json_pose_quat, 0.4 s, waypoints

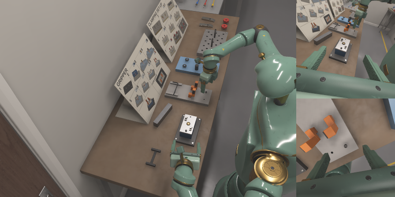R 365 -334 78, 1 0 -100, -30 -95 0, 80. L 366 128 194, 17 -92 -34, -98 -18 -1, 90. Base. Camera 244 732 1219, 27 -59 -76, -94 -33 -7
{"right": {"position": [0.365, -0.334, 0.078], "rotation": [0.001, -0.988, 0.153, -0.003], "gripper": 0.080}, "left": {"position": [0.366, 0.128, 0.194], "rotation": [0.365, 0.628, -0.527, 0.442], "gripper": 0.090}, "base": [0.000, 0.000, 0.000]}

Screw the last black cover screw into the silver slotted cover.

{"right": {"position": [0.365, -0.334, 0.074]}}
